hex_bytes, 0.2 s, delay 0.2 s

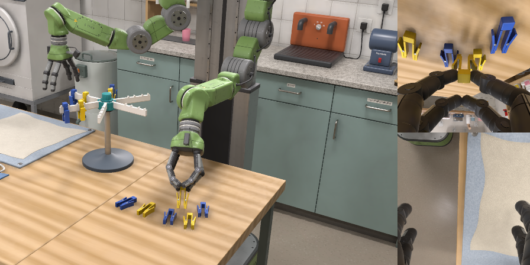R -496 577 1841, 0 100 0, -40 0 -91, 126, tips 18 -74 147, 18 74 147, -18 74 147, -18 -74 147. L -12 654 1208, -7 75 -65, 99 0 -11, 12, tips 18 14 146, 18 -14 146, -18 -9 145, -18 5 144. Base. Camera 741, 2 38 92, 100 -5 0

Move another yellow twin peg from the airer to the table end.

7FA7F78008008008000008008008008008008008008008008008008009697FA83380D7F77FCFFF800800800800800800800800800800800800800800800
